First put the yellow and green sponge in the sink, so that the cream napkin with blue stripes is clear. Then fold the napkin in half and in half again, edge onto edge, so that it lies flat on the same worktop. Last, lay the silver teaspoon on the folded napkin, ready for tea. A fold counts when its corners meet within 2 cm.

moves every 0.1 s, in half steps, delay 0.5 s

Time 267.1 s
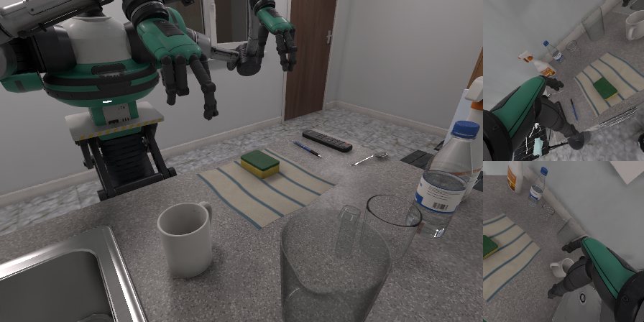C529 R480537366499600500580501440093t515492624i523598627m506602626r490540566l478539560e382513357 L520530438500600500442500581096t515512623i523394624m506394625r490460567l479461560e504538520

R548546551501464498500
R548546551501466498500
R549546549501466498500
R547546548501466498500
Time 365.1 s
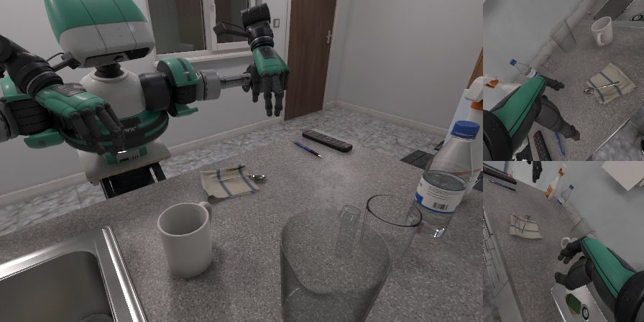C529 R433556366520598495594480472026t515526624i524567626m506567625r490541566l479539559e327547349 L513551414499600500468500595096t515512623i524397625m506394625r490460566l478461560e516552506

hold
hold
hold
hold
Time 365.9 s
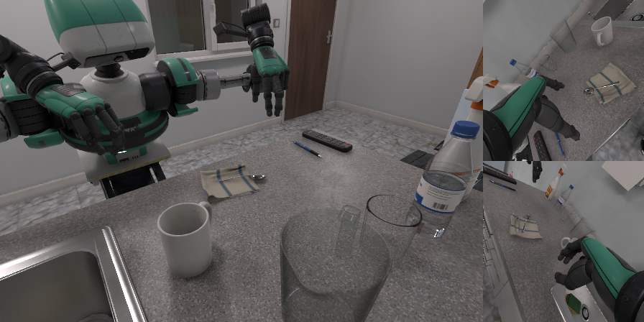C529 R433556366520598495594480472026t515526624i524567626m506567625r490541566l479539559e327547349 L513551414499600500468500595096t515512623i524397625m506394625r490460566l478461560e516552506

hold
hold
hold
L498510490t500492501i500502500m500504500
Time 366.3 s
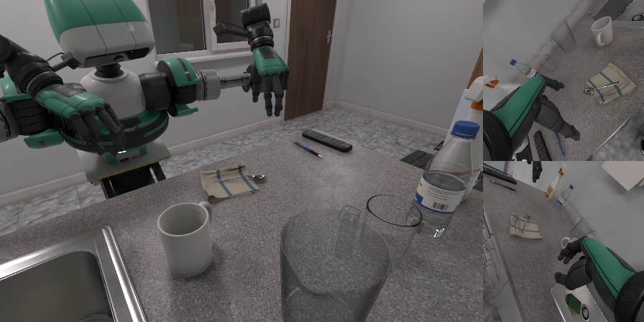C529 R433556366520598495594480472026t515526624i524567626m506567625r490541566l479539559e327547349 L513551414499600500468500595096t515512623i524397625m506394625r490460566l478461560e516552506

L498522480501500498500t500486501i500508500m500510500
L496536468t500485501i500509500m500513500
L495542461t500487500i500507499m500513500
L493548456t500487500i500508499m500512500
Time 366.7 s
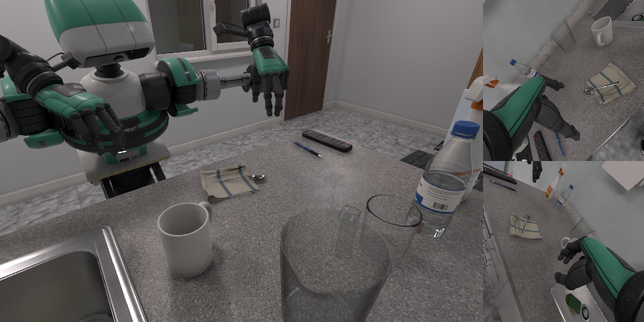C529 R433556366520598495594480472026t515526624i524567626m506567625r490541566l479539559e327547349 L513551414499600500468500595096t515512623i524397625m506394625r490460566l478461560e516552506

L491548455t500487500i500510499m500512500
L493548456500502500500t500494500i500511500m500512500
L493548454t500496500i500511500m500506500e506514474
L494550456t500498500i500505500m500505500
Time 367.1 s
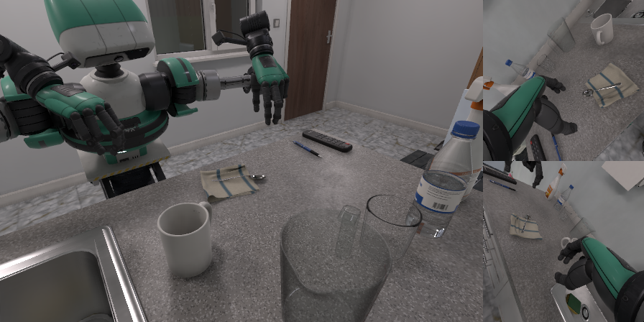C529 R433556366520598494594480472026t515526624i524567626m506567625r490541566l479539559e327547349 L512558408500600501468499595073t515496624i524408626m506407625r490460566l478461560e518554502

L494548458499500497500t500497500i500504500
L494546467t500499500i500501500m500501500
L497540477t500494500i500504500m500503500r500500498l501500498
L497536486t499500500i500501500m501500500r500500501l501500500
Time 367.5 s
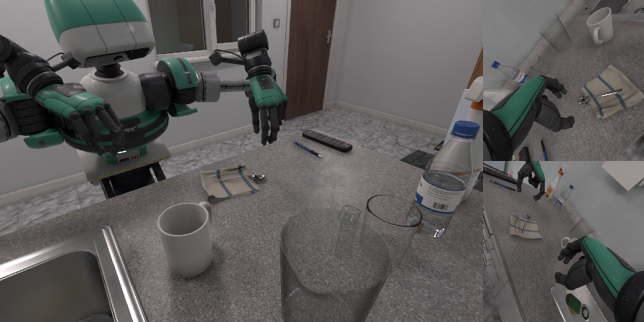C529 R433556366520598494594480472026t515526624i524567626m506567625r490541566l479539559e327547349 L510568398499600501469499595048t515485624i523421625m506421625r490460566l478461560e519558496

L499532491t500495500i500503500m500503500r500500499l500500499
L499530497t500502500i500499500m500499500r500500501l500500501
L500524500
L500514500t500502500m500499500
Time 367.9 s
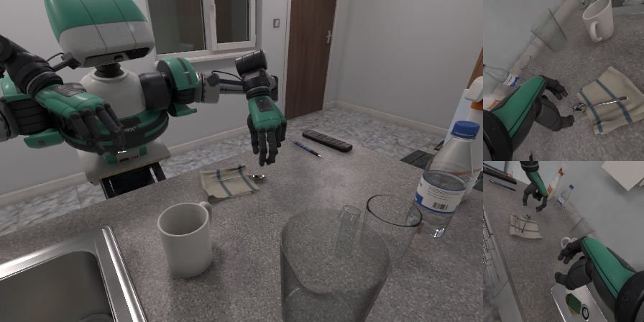C529 R433556366520598495594480472026t515526624i524567626m506567625r490541566l479539559e327547349 L509578391500600501469499595042t515482624i523425625m506424625r490460565l479461559e520561492

hold
hold
hold
hold
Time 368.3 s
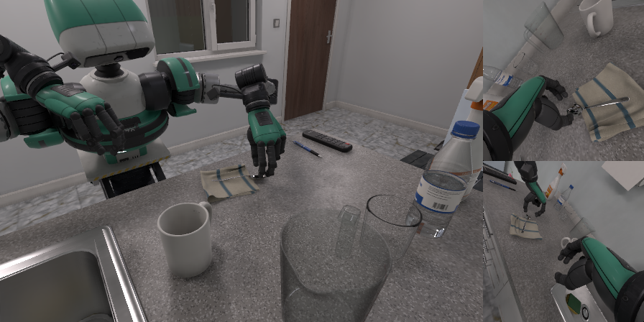C529 R433556366520598495594480472026t515526624i524567626m506567625r490541566l479539559e327547349 L509584390500600501469499595041t515481624i523426625m506425625r490460566l479461559e519563493

L494510500500506500500
L487520499500510500500
L489524500
L496520500
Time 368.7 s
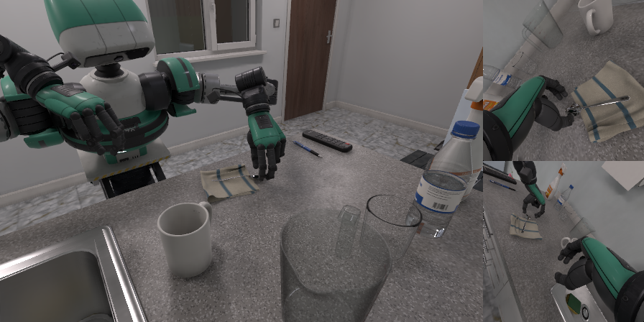C529 R433556366520598495594480472026t515526624i524567626m506567625r490541566l479539559e327547349 L509585390500600501469500595042t515482624i523425625m506424625r490460566l479461560e519563493

L499512502
hold
hold
Lt500497500i500502500m500502500
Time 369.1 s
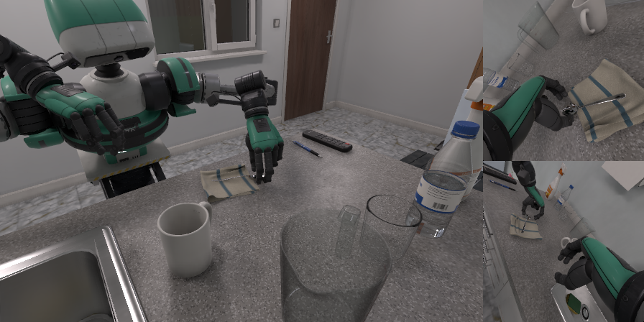C529 R433556366520598495594480472026t515526624i524567626m506567625r490541566l479539559e327547349 L507588390500600501473500596042t515482624i523425625m506424625r490460566l479461560e519564493

Lt500495500i500505500m500505500
Lt500495500
Lt500495500i500505500m500505500
Lt500496500i500505500m500505500
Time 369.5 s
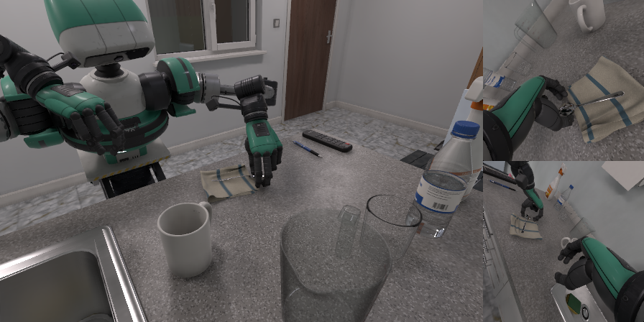C529 R433556366520598494594480472026t515526624i524567626m506567625r490541566l479539559e327547349 L507590390500600500473500596042t515482624i524425625m506424625r490460566l479461560e519564494

Lt500496500i500505500m500505500
Lt500496500i500505500m500505500
Lt500495500i500505500m500505500
Lt500501500i500505500m500505500
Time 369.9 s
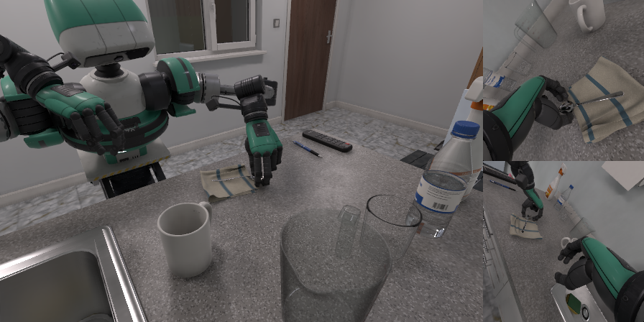C529 R433556366520598495594480472026t515526624i524567626m506567625r490541566l479539559e327547349 L507590390500600500473500596031t515476624i524430625m506430625r490460566l479461560e519564494

Li500505500m500505500
L498502499i500505500m500505500
Li500505500m500505500
Li500505500m500505500
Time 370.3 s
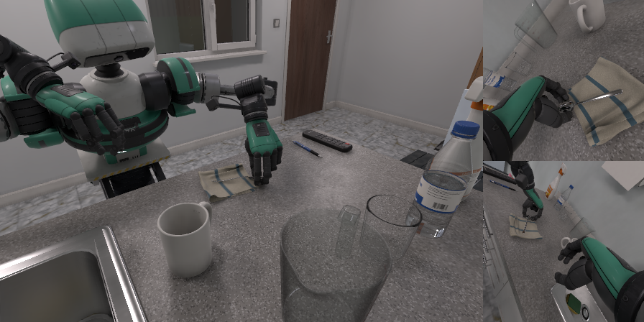C529 R433556366520598495594480472026t515526624i524567626m506567625r490541566l479539559e327547349 L507590390500600500473500596020t515472625i524436625m506436625r490460566l479461560e519564494

Li500505500m500505500
Li500505500m500505500
Li500505500m500505500
Li500505499m500506500
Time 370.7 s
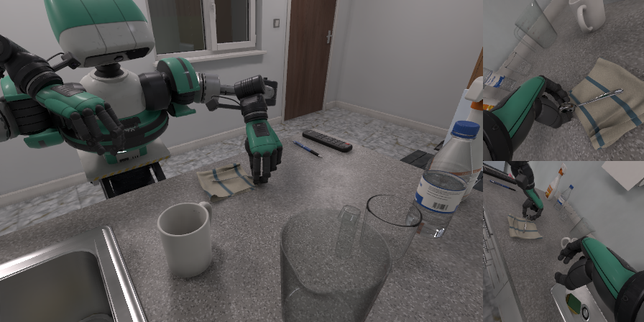C529 R433556366520598494594480472026t515526624i524567626m506567625r490541566l479539559e327547349 L507590390500600500473500596016t515474625i524443625m506442625r490460566l479461560e519564494

Lt500497500m500503500
Lt500491499m500502498r500500499l500500499
Lt500488498i499502499m500502498r500500497l500500497
Li499503499m500503498
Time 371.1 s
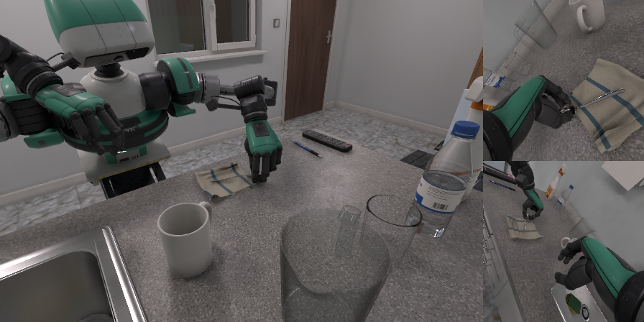C529 R433556366520598495594480472026t515526624i524567626m506567625r490541566l479539559e327547349 L507590390500600500473500596010t515474625i524449626m506448626r490460566l479461560e519564494

Lr500500497l501500497
Lt500492498m499504499r500500497
Li499503499r500500497l501499498
Lt500491498r500500497l500500498
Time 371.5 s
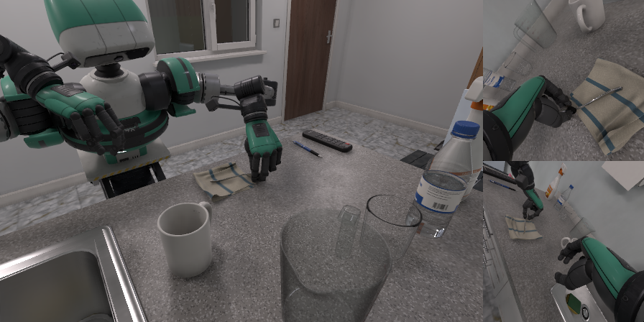C529 R433556366520598495594480472026t515526624i524567626m506567625r490541566l479539559e327547349 L507590390500600501473500596003t515470625i524452625m506451625r490460565l479461558e519564494

L500498500
L500490500i499504499m500504498r499499498l500499498
L500482500
L499476502
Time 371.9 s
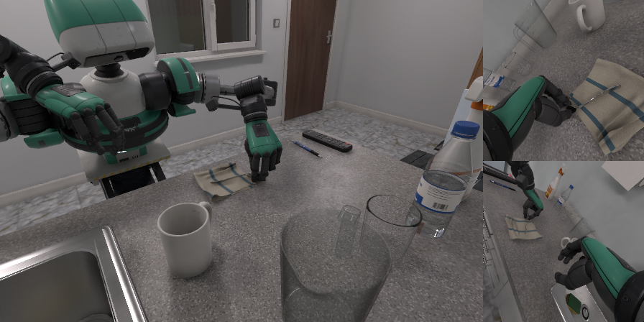C529 R433556366520598494594480472026t515526624i524567626m506567625r490541566l479539559e327547349 L507590390500600501473500596002t515469624i523453625m506452625r490460561l479461555e519564494

L499476502t501492498r500499499
L500476500
L500478500
L500486500
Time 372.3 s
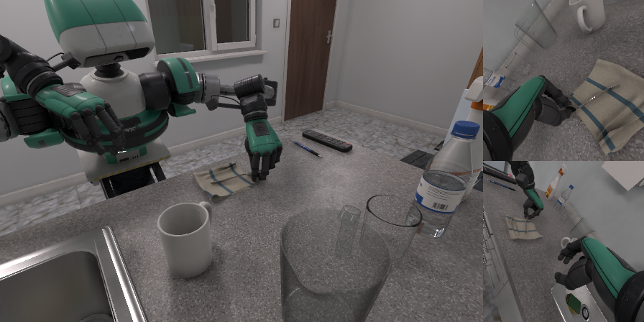C529 R434556366520598495594480472026t515526624i524567626m506567625r490541566l479539559e327547349 L507589390500600501473500596000t515468624i523454624m506452625r490459558l479459553e519564494

hold
hold
hold
L484500496508508501500
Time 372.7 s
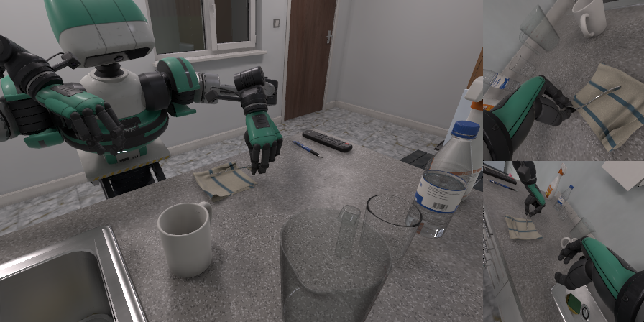C529 R433556366520598494594480472026t515526624i524567626m506567625r490541566l479539559e327547349 L507584390500600501473500596000t514468624i523454624m506452625r490458558l479459552e519563492

L472500490518516503500
L464502487522520505500
L464502487522520505500
L471506492518516503500
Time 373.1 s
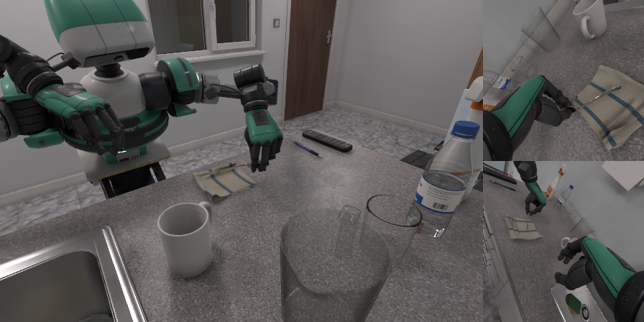C529 R434556366520598494594480472026t515526624i524567626m506567625r490541566l479539559e327547349 L507583390500600501474499596000t514468624i523454624m506452625r490458558l479459552e520563492

L479510493513510501500
L488516497
L496516498
L498510499
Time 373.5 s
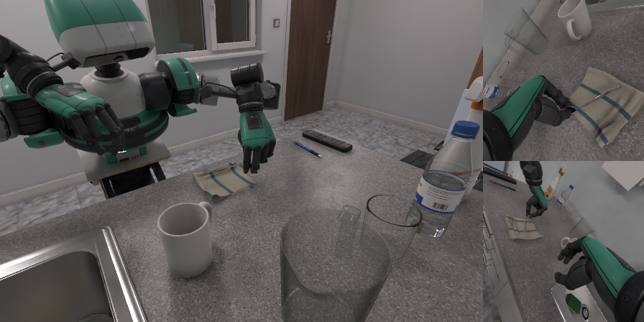C529 R433556366520598494594480472026t515526624i524567626m506567625r490541566l479539559e327547349 L501584388499599515486485598000t514468624i523454624m506452625r490458558l479459552e520564481

hold
L499500502
hold
Lt501494499m500503499
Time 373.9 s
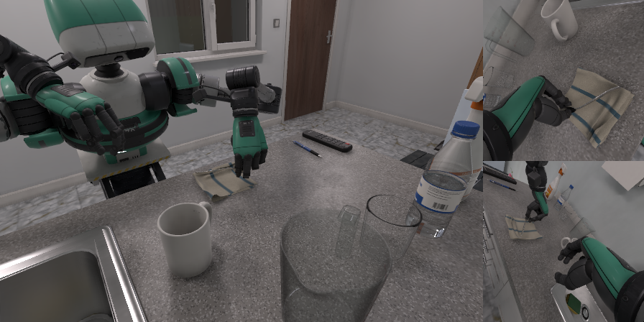C529 R433556366520598494594480472026t515526624i524567626m506567625r490541566l479539559e327547349 L498587387499598520490480597000t514468624i523454624m506452625r490458558l479459552e520566477

L500500500t500498500i500501500m500501500
L501500498502500501500t500501500i500499500m500499500
L502498496i500498501m500498500
L501496492t500499500i500501500m500500499
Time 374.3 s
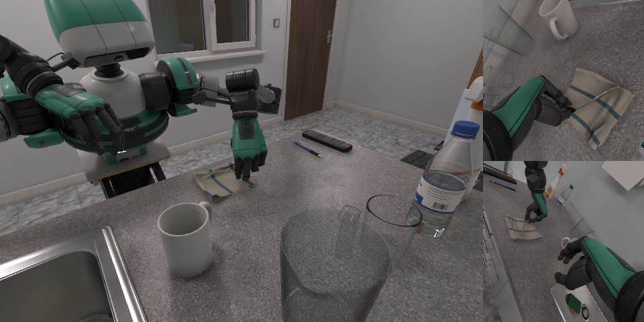C529 R433556366520598495594480472026t515526624i524567626m506567625r490541566l479539559e327547349 L498587388499598520490480597000t514468624i523454624m506452625r490458558l479459552e520566477

L500494489t500500499i500500501m500499500
L501490487t500503500i500498501m500497500
L501472487t500509499i500487500m500488500r500500502l500501502
L500450489t501502500i500491500m500492500r500502503l500502503
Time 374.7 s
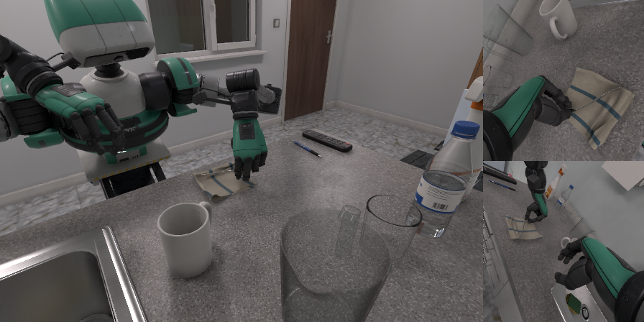C529 R433556366520598495594480472026t515526624i524567626m506567625r490541566l479539559e327547349 L498587387499598521490479597002t514470625i524453625m506451625r490458558l479459552e520566477

L506428500498500499500t501504500i500487500m500490500r500501506l501502503
L513416514496498500500t501507500i500486500m500488500l501501503
L527422539492492499500t500513500i500484500m500484500e506468533
L537436561488486497500t500517500i500483500m500483500r500500502l500500502
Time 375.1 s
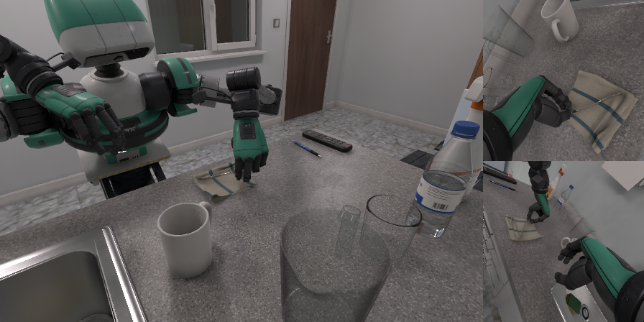C529 R434556366520598494594480472026t515526624i524567626m506567625r490541566l479539559e327547349 L498584385499598521490479597010t514473624i524449625m506447625r490459558l479460553e520565473

L542446576486484498500t500518500i500483500m500483500r500500502
L543450579486484498500t500517500i500483500m500483500r500500502l500500502
L544452577486484496500t500516499i500485500m500483500
L542454574488484497500t500513499i500486501m500483500l500499501
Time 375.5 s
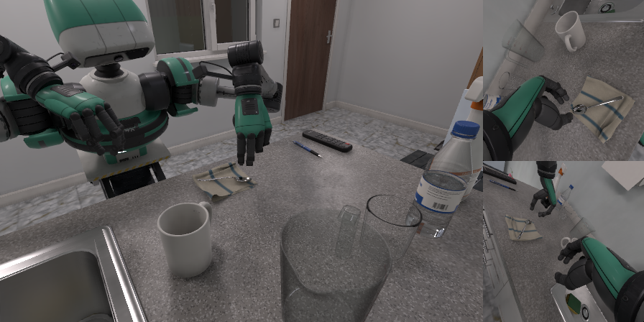C529 R433556366520598495594480472026t515526624i524567626m506567625r490541566l479539559e327547349 L501569387499598518488482598035t515481624i524431625m506431625r490460564l479462557e521560473

L536460565489486500500t500509499i500488500m500485500
L526468552492490499500i500493499
L514482528494494498500i500495499
L505492509498498499500
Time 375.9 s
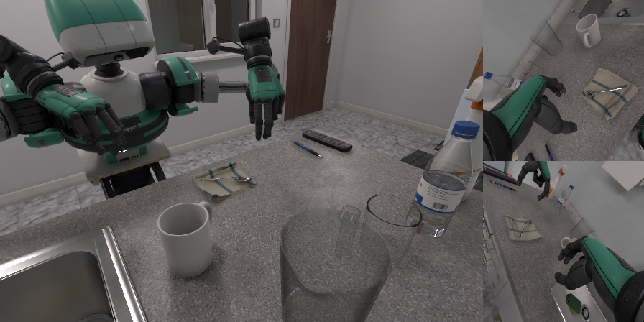C529 R434556366520598495594480472026t515526624i524567626m506567625r490541566l479539559e327547349 L511558403499600507476493597080t515504624i524409625m506408625r490460566l479462559e520556492

hold
Li500499500
hold
hold
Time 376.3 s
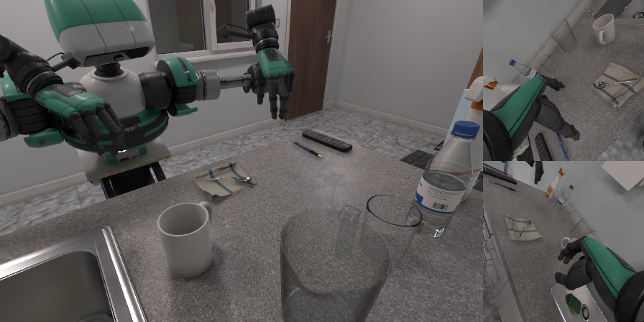C529 R433556366520598495594480472026t515526624i524567626m506567625r490541566l479539559e327547349 L516551413500600500468500595096t515512623i524397625m506394625r490460566l478461559e516552505

hold
hold
L500500500
hold
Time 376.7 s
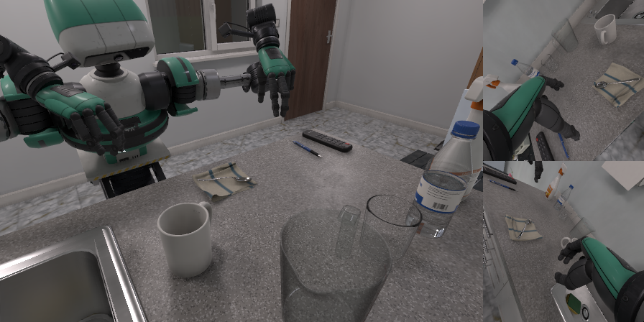C529 R434556366520598495594480472026t515526624i524567626m506567625r490541566l479539559e327547349 L517551413500600500468500595096t515512623i524394624m506394625r490460566l478461559e516552505

hold
hold
hold
hold
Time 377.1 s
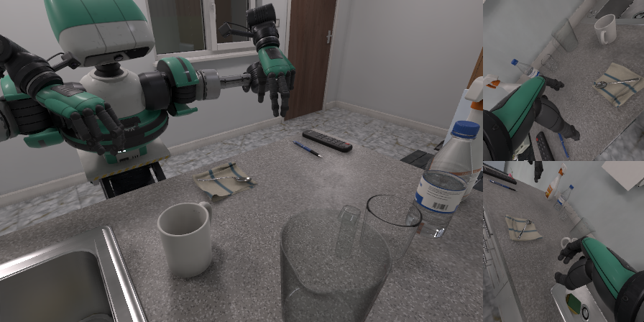C529 R434556366520598495594480472026t515526624i524567626m506567625r490541566l479539559e327547349 L517551413500600500468500595096t515512623i524395625m506394625r490460566l478461559e516552505

hold
hold
hold
hold
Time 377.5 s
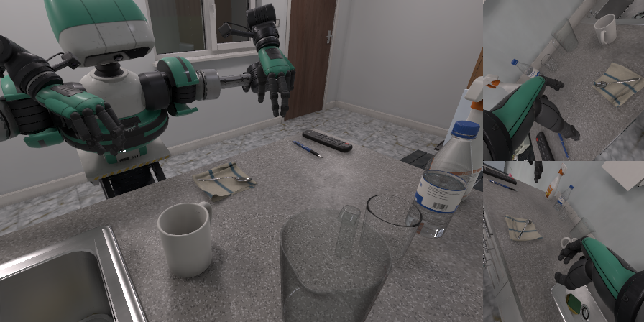C529 R433556366520598495594480472026t515526624i524567626m506567625r490541566l479539559e327547349 L517551413500600500468500595096t515512623i524395625m506394625r490460566l478461559e516552505

hold
hold
hold
hold
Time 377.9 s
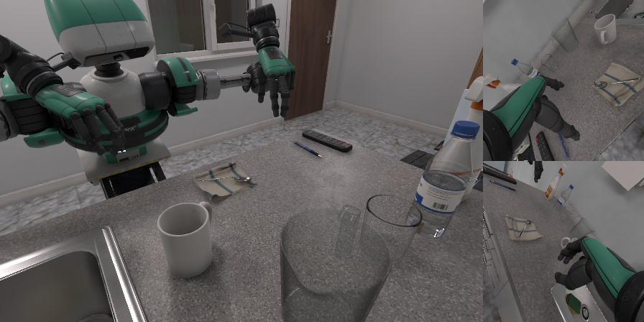C529 R433556366520598495594480472026t515526624i524567626m506567625r490541566l479539559e327547349 L517551413500600500468500595096t515512623i524395625m506394625r490460566l478461559e516552505

done
